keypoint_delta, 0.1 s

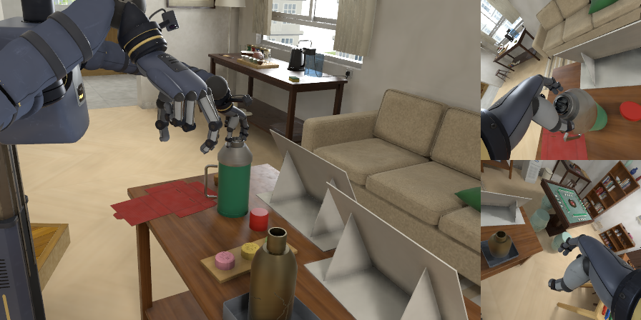R -76 228 637, 0 100 0, 90 0 -44, 65, tips 15 7 124, 24 86 126, 6 86 126, -10 40 66, -22 39 60. L 8 481 1350, 0 100 0, -52 0 -85, 73, tips 15 -2 124, 23 -91 126, 6 -90 125, -10 -40 66, -21 -39 59. Camera 749, 2 38 93, 100 -5 0

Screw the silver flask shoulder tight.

R500500500504500498496500502t500500500i500500500m500499500r500501500l500500499 L501500499511499519489500482t500488500i500511500m500512500r500500500l500500500
